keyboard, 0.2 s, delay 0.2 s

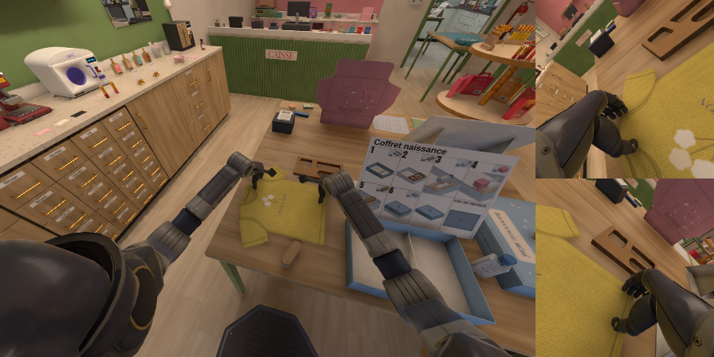R 224 603 458, 1 100 2, 26 -2 96, 54, tips 15 12 124, 21 81 125, 4 81 125, -12 82 122, -28 84 109. L -45 603 531, 0 100 2, -26 2 -96, 54, tips 15 -12 124, 21 -82 125, 4 -81 125, -12 -82 122, -28 -84 109. Base. Head 14 48. Camera 620, 0 74 67, 100 0 0

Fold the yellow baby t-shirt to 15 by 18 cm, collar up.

R> f3 L> f3
